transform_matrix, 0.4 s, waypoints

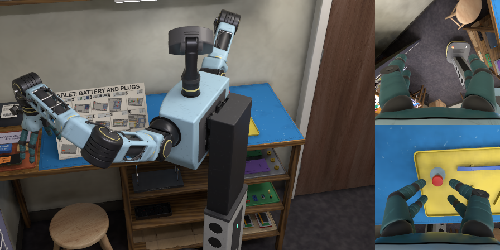R 182 -482 905, 0 0 -100, -82 -57 0, 42, tips 19 -29 131, 19 29 131, -19 29 131, -19 -29 131. L 388 409 1290, 0 0 -100, 0 -100 0, 112, tips 19 66 131, 19 -66 131, -19 -66 131, -19 66 131. Base. Camera -536 1275 2227, 34 -73 -59, -90 -43 1
right matrix: 0.566 -0.825 0.003 0.182 -0.825 -0.566 0.003 -0.482 -0.001 -0.005 -1.000 0.905; gripper: 0.042; thumb: 0.019 -0.029 0.131; index: 0.019 0.029 0.131; middle: -0.019 0.029 0.131; ring: -0.019 -0.029 0.131
left matrix: 1.000 0.000 -0.002 0.388 0.000 -1.000 -0.001 0.409 -0.002 0.001 -1.000 1.290; gripper: 0.112; thumb: 0.019 0.066 0.131; index: 0.019 -0.066 0.131; middle: -0.019 -0.066 0.131; ring: -0.019 0.066 0.131
base: 0.000 0.000 0.000

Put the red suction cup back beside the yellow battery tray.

right matrix: 0.566 -0.825 0.002 0.182 -0.825 -0.566 0.004 -0.483 -0.002 -0.004 -1.000 0.917; gripper: 0.043; thumb: 0.019 -0.030 0.131
left matrix: 1.000 0.000 -0.002 0.388 0.000 -1.000 0.000 0.409 -0.002 0.000 -1.000 1.290
